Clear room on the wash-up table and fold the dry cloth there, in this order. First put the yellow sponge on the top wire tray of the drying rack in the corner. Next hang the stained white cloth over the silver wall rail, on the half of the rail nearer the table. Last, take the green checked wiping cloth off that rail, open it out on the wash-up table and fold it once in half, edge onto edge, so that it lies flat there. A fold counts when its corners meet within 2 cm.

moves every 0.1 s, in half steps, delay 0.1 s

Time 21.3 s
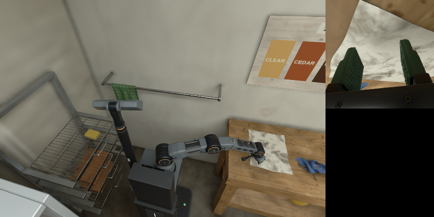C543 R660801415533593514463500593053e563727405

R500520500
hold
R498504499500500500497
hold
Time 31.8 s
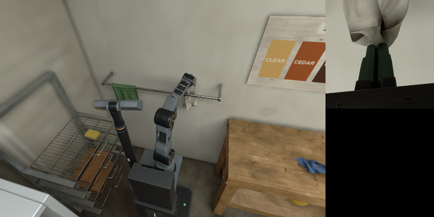C543 R542692519521565573404500528002e490668408

R477530418486500504500
R479542425486500504500
R481554432488500504500
R484566442490500503500
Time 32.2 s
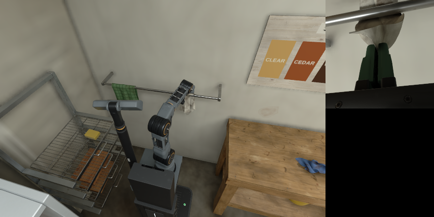C543 R537698501520572566404500528002e483668395

R488576456492500504500
R490580467493500502500
R495586479496498501500
R497588490
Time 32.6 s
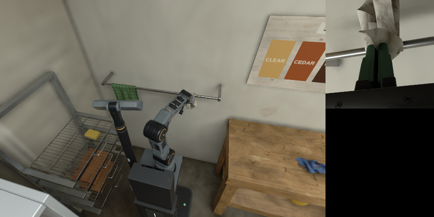C543 R534714491518576562404500528002e478669388

R501588504497500501500
R506586515
R508580526500500500500
R509574535503500499500
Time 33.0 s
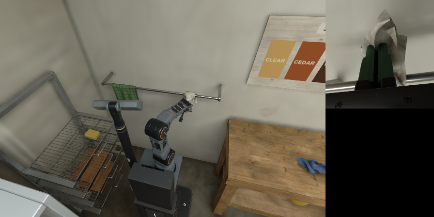C543 R534733491517578561404500528002e481668393

R511566542504500499500
R514556545504500499500
R514544545
R512536546505500498500
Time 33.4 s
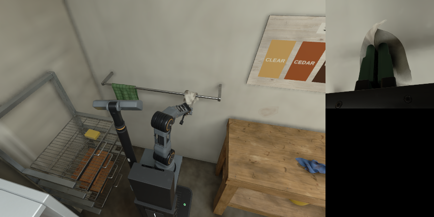C543 R536748499518576562404500528002e489668405

R511530542
R511524536
R505512521
hold
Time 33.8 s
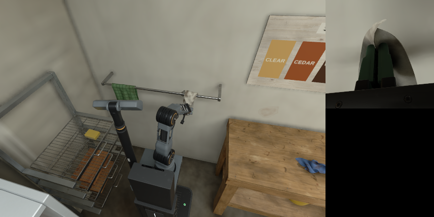C543 R539756508519575563404500529002e495669416

hold
hold
hold
hold
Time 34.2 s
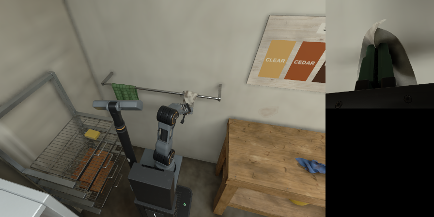C543 R539756509519575564404500529002e495669416

hold
hold
R500500500502500501540
R500500500502498501540
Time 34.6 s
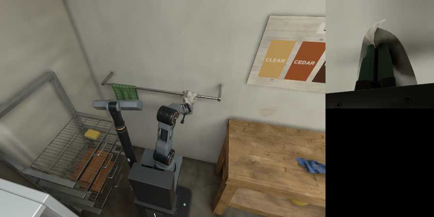C543 R539756509519575564404500529002e495669416

R500500500500498500540
R502500501500500500540
R500500500500500500540
R500500500500500500533
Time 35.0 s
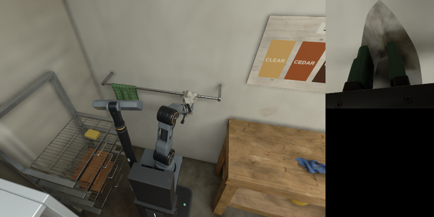C543 R539756509518574564404500528027e495669416

hold
hold
hold
hold
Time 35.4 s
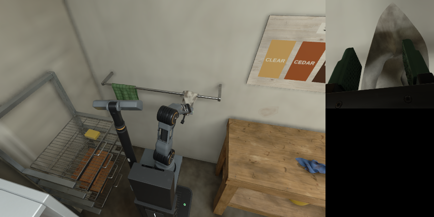C543 R539756509518574564404500528060e495669416

hold
hold
hold
hold
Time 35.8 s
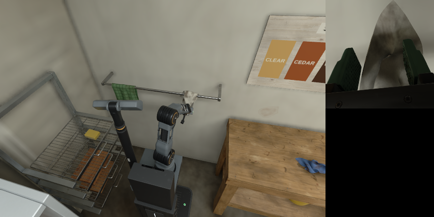C543 R539756509518574564404500528060e495669416

hold
hold
R493498477498500499500
R487498453496500501500
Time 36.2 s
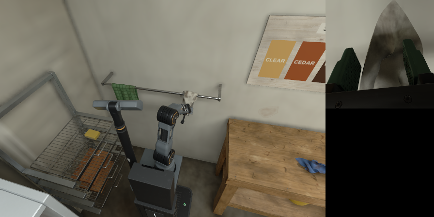C543 R539756509518574564404500528060e495669416

R482498435493500502500
R479500427493500502500
R477500425493500502500
R474498423493500502500
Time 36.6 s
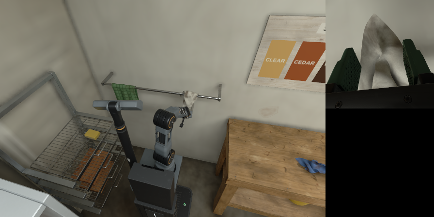C543 R535756496518577561404500528060e490668406

R462490432492494499500
R446478443491488497500
R428466471492482493500
R414454498495476490500
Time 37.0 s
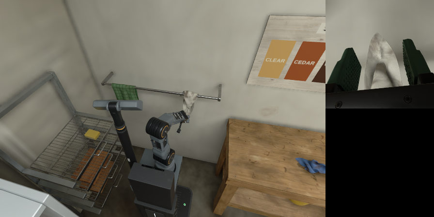C543 R526753481516580558403502524060e480668391

R410448516496472488500
R409446519496470488500
R408444521498470489500
R406444521498470489497
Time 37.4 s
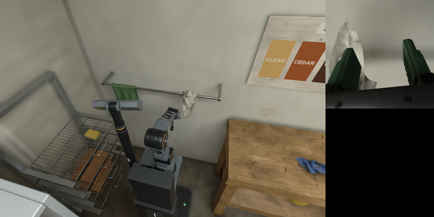C543 R508742483512581558401511504060e480671378

R406444522498470487500
R407446525498470487500
R406448527498470487500
R405450531499470485500
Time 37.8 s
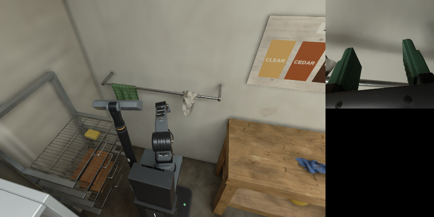C543 R488730488507581559404521482057e488672375

R405454537501470484500
R405460541502470482500
R408464547505472479500
R408468553508472477500
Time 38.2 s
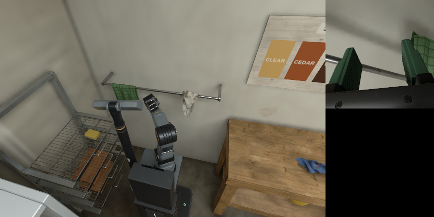C543 R467721495505580560414534462057e492669385

R410474558508474475500
R413478561510474476500
R415480562513474475500
R417480562513476475500
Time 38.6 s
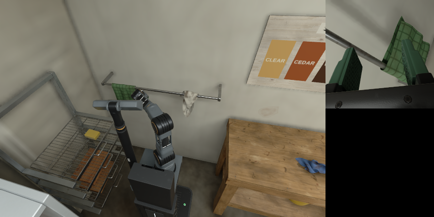C543 R448715507507575565430551449057e487667401

R417482562513476475500
R415482564513476475500
R415482564513476475500
R415482562513476475500
